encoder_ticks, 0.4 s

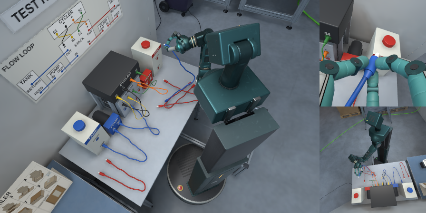R joints 25 43 118 97 -109 97, 547 19 1249, 70 52 -48, 52 -84 -16, 13, tips 0 -16 151, 11 7 149, -14 8 152. Torso joints 706. Base. Camera -275 332 2055, 49 -13 -86, -36 -93 -6
2337,2533,3391,3151,809,3148,13,0,-16,151,11,7,149,-14,8,152,706,0,0,2048

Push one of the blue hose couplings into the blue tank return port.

2311,2622,3441,3249,867,3320,0,0,-9,148,9,4,147,-6,0,146,706,0,0,2048
